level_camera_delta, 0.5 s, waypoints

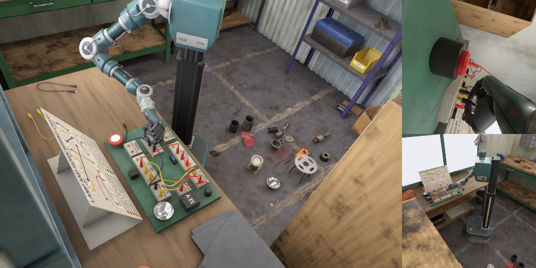R -83 939 768, -30 38 -88, 92 -13 -37, 0, tips 18 35 106, 19 56 108, 7 45 63, -10 43 56, -22 42 51. Base. Camera 1791, 10 74 67, 99 -14 0

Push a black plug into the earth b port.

R499502498500500500499t501505497i501495497m500499501r500500500l500500500 B500500500
